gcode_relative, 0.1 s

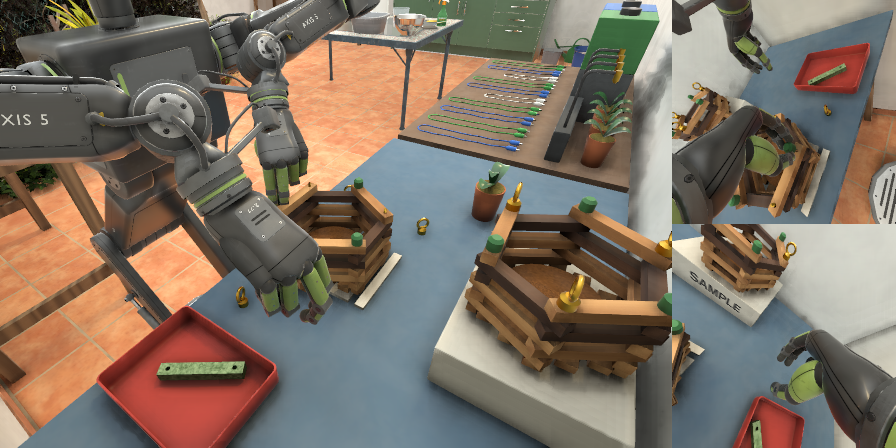R 558 -189 161, 0 0 -100, 100 1 0, 33, tips 15 23 125, 24 71 125, 7 71 125, -10 40 66, -21 39 60. L 382 -20 148, -2 0 -100, -78 63 1, 10, tips 15 -33 124, 24 -60 125, 6 -56 125, -10 -42 56, -22 -42 51. Base. Camera 758 -379 482, -45 64 -62, 83 56 -3

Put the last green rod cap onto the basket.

T2 G91 G1 X0.0 Y0.0 Z-2.0 A0.0 B0.1 C-0.5 S0.0
